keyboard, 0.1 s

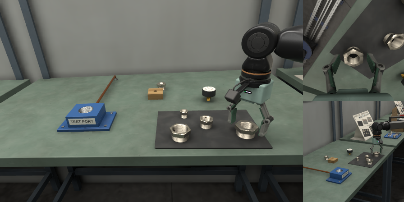R 240 320 469, 0 100 1, -65 -1 76, 74. Base. Camera 354, -3 44 90, 100 6 0

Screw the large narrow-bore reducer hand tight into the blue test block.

> x40
